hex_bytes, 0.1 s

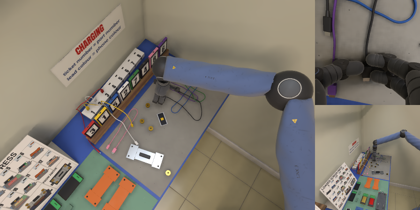R 37 1054 455, 0 100 0, -42 0 -91, 6, tips 0 -18 158, 15 7 161, -15 16 160. Base. Camera 1880, 1 94 35, 100 -1 0

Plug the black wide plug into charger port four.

80A7FC7C4800800800FFF800800800800800800800800800800800800
